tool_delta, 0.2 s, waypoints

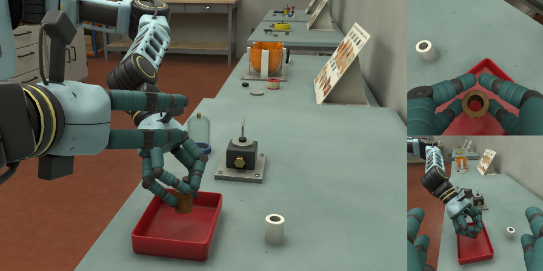R -91 147 462, 35 24 91, 93 1 -36, 112, tips 19 -66 131, 19 66 131, -19 66 131, -19 -66 131. L -29 329 619, 44 70 -57, -79 0 -61, 1, tips 18 11 128, 19 -6 126, -19 -20 130, -19 21 131. Base. Camera 410, 0 35 93, 100 0 0

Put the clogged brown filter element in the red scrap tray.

R500500500500500500500 L481500518501500500499t500501500i500501499m500515495r500485495 B500500500
